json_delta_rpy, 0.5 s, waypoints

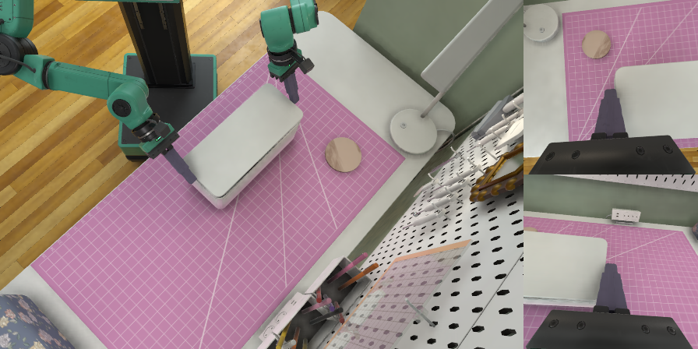R 533 147 167, 58 56 -59, 69 -72 1, 0. L 317 414 167, 30 30 -91, 71 -71 0, 0. Camera 819 231 1125, -29 9 -95, 4 100 8

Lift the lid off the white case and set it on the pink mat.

{"right": {"position": {"x": 16.5, "y": -48.4, "z": 1.3}, "rotation": {"roll": 0.5, "pitch": 0.2, "yaw": -7.9}}, "left": {"position": {"x": 61.7, "y": -23.1, "z": 0.6}, "rotation": {"roll": 0.2, "pitch": -0.2, "yaw": -8.8}}}
